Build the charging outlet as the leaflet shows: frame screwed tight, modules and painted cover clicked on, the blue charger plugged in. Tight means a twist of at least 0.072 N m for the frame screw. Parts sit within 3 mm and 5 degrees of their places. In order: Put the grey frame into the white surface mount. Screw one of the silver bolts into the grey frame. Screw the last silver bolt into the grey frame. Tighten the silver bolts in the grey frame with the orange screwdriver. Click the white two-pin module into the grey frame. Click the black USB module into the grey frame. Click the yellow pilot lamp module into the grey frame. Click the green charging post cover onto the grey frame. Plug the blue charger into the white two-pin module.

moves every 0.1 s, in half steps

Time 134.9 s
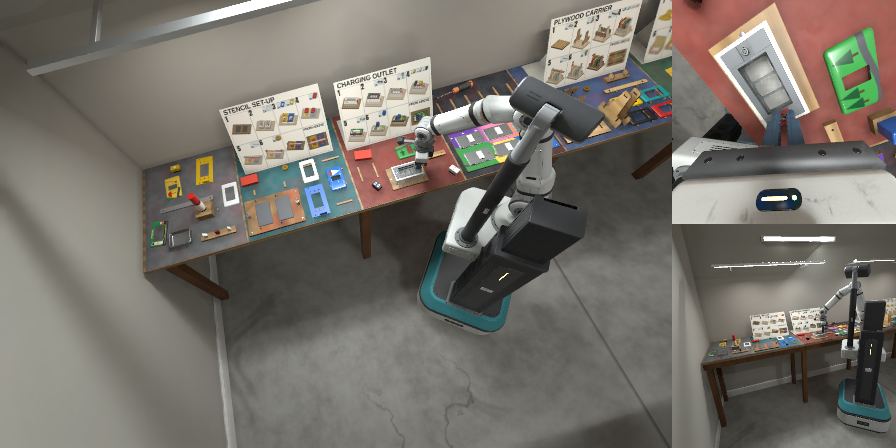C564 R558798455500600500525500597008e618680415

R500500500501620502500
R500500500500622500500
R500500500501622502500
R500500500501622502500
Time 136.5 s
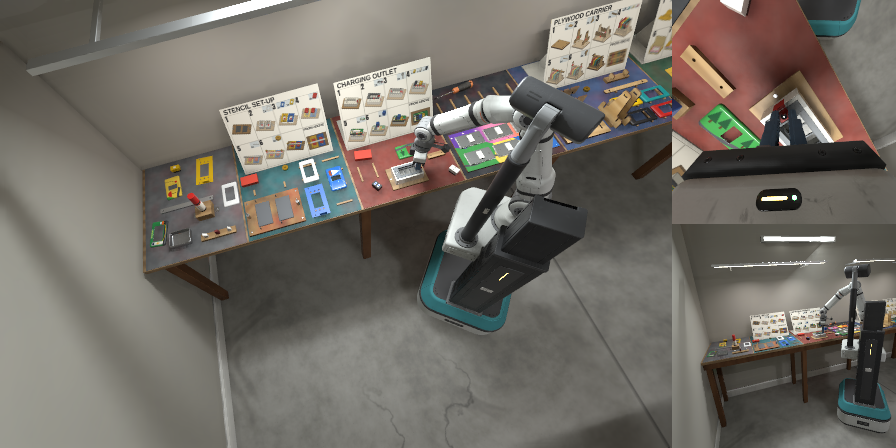C564 R558798455500600500466500406016e618680415

hold
R500500500500500500500
hold
hold
hold
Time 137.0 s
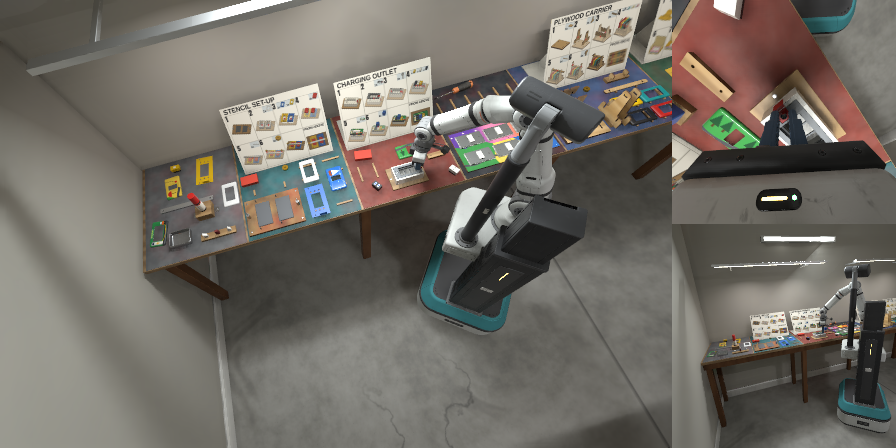C564 R558798455500600500464500407013e618680415

R500500500500454500500
R500500500500408500500
R500500500500382500500
R500500500500380500500
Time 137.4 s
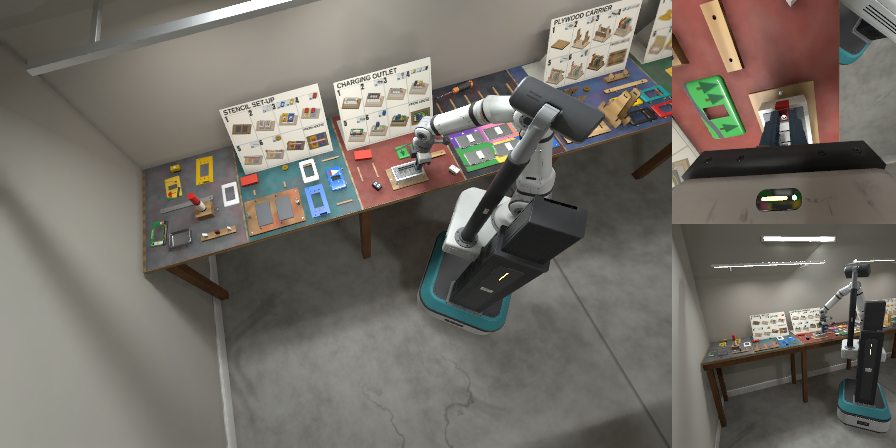C564 R558798455500600500523500403013e618680415

R500500500500378500500
R500500500500378500500
R500500500500378500500
R500500500500380500500
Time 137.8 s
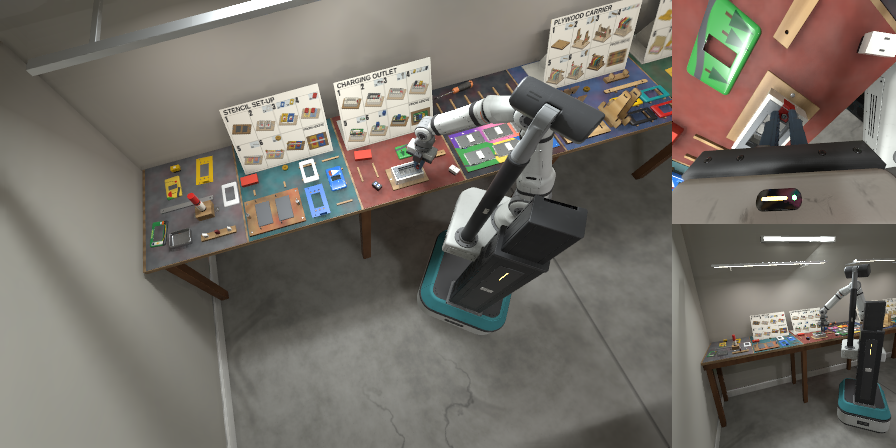C564 R558798455500600500588500453013e619680415

R500500500502380499500
R500500500502380499500
R500500500501378497500
R501500502499378498500
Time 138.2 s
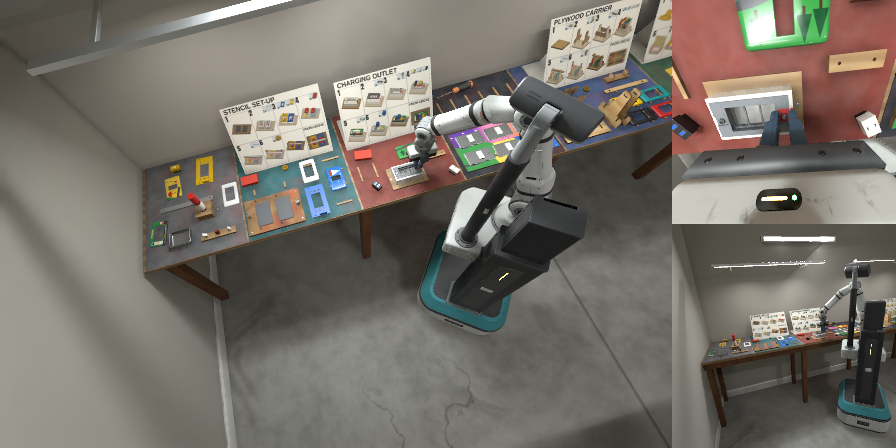C564 R558798455500600500594500534013e618680415

R501500502499380498500
R500500500500380500500
R499500498500380500500
R500500500500378500500
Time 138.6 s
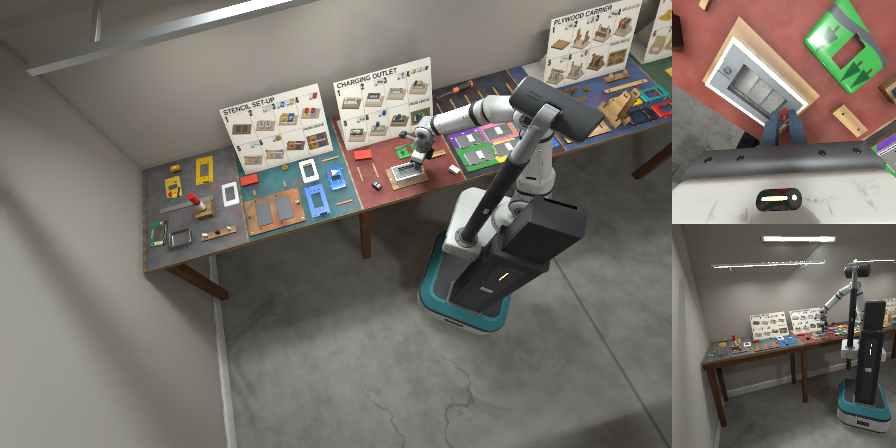C564 R558798455500600500539500592013e618680415

R500500500502380499500
R500500500502380499500
R502500499500380500500
R501500502499378498500
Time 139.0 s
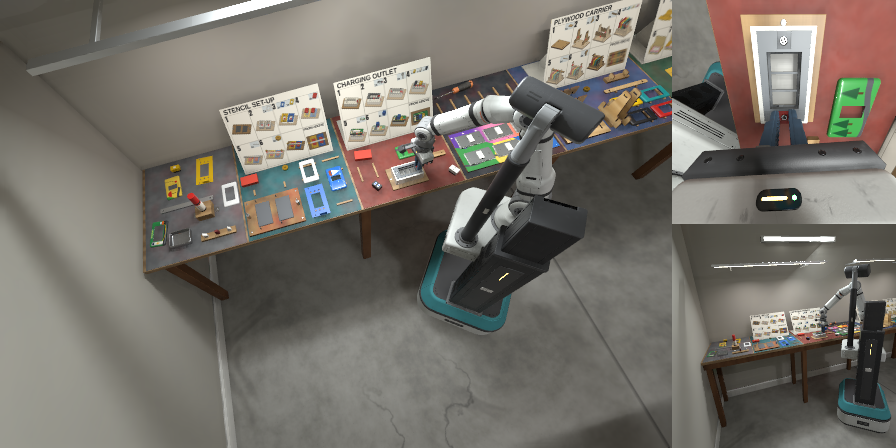C564 R558798455500600500457500590013e618680415

R501500502500378500500
R500500500502378499500
R502500499502380499500
R500500500500380500500
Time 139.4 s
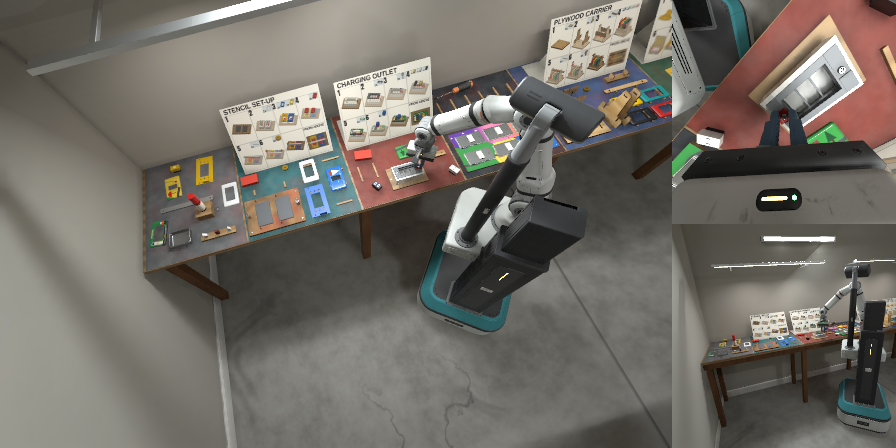C564 R558798455500600500404500529013e618680415

R500500500500380500500
R500500500500380500500
R500500500502378499500
R500500500500386500500
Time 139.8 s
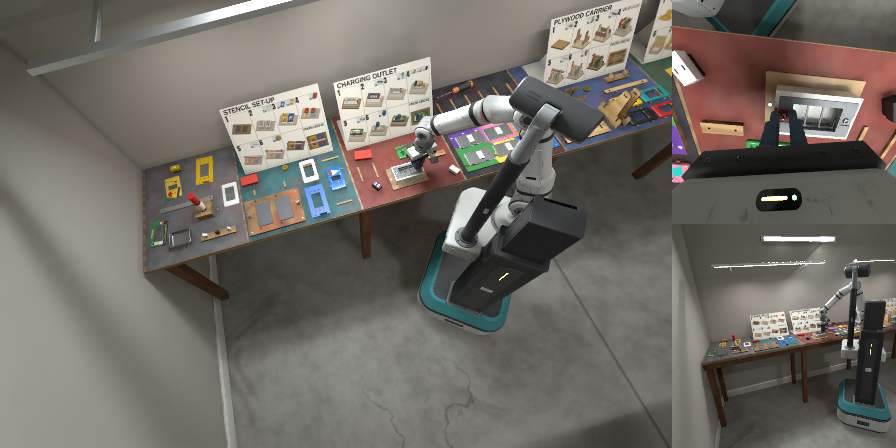C564 R558798455500600500415500448013e618680415

R500500500500426500500
R500500500500470500500
hold
hold
R500500500500500500487
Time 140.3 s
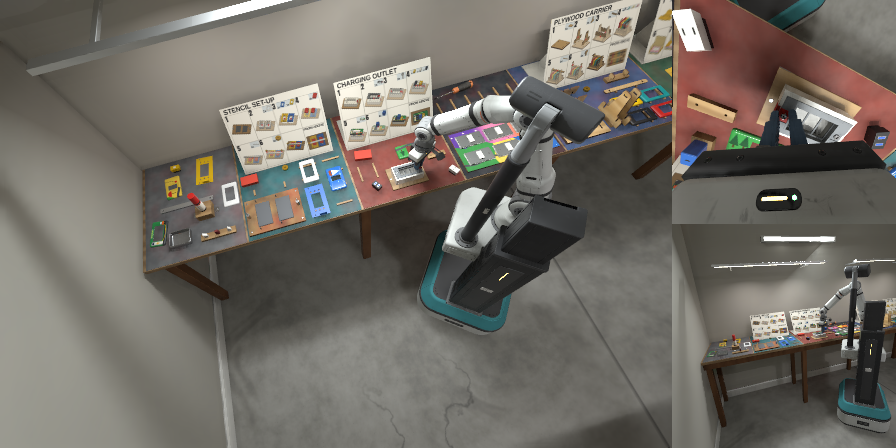C564 R558798455500600500428500430013e618680415

hold
hold
hold
R500500500500508500500
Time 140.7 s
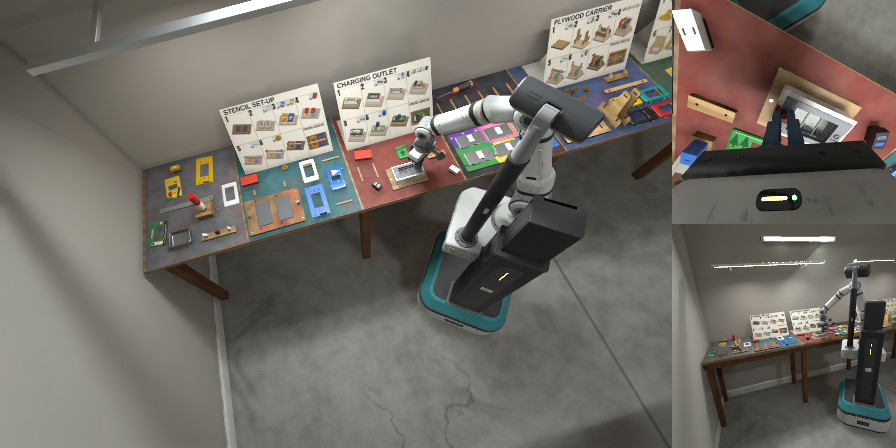C564 R558798455500600500429500430008e618680415

R500500500500546500500
R500500500500590500500
R500500500500616500500
R500500500501620502500
